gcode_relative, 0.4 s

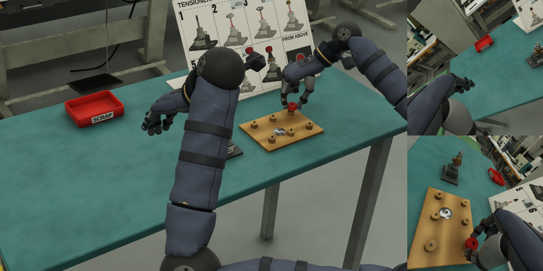R 698 -254 41, 3 8 -100, 60 79 9, 10, tips 16 29 124, 17 63 126, 7 45 63, -10 43 56, -22 42 50. L 562 241 228, 0 0 -100, -100 0 0, 96, tips 15 12 123, 21 -106 124, 4 -106 125, -13 -107 122, -28 -104 102. Base. Camera -95 804 852, 60 -56 -58, -67 -74 3

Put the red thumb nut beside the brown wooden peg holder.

T1 G91 G1 X0.3 Y0.7 Z-3.3 A0.0 B0.0 C0.0 S0.0
T1 M100 (thumb) 0.7 -8.9 3.9
T1 M100 (index) -1.2 8.7 5.0
T1 M100 (middle) 0.0 0.0 -1.1
T1 M100 (ring) 0.1 1.1 -1.0
